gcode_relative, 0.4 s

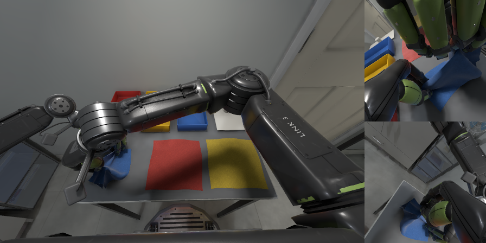R 251 237 104, 7 0 -100, 4 100 0, 0, tips 17 47 119, 21 58 124, 5 38 121, -12 47 122, -28 50 109. L 344 236 20, -15 0 -99, 1 100 0, 0, tips 16 -36 125, 23 -48 125, 4 -48 125, -12 -47 122, -28 -49 109. Base. Camera 98 1 488, 64 -2 -77, -3 -100 0

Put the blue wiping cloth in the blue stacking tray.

T1 G91 G1 X-0.1 Y0.0 Z0.9
T2 G91 G1 X3.1 Y-0.2 Z4.8 A-0.1 B-0.9 C0.0 S0.0
